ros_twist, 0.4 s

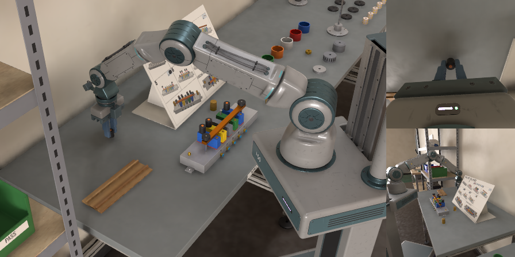R 548 -426 36, 0 0 -100, -78 -63 0, 21. Base. Camera 692 1003 1148, -23 -75 -62, -96 29 0

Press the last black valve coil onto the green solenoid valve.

twist: {linear: {x: -0.205, y: 0.059, z: 0.099}, angular: {x: -0.01, y: 0.00, z: -0.40}}
gripper: {position: 0.001}
cmd_vel: {linear: {x: 0.000, y: 0.000}, angular: {z: 0.000}}
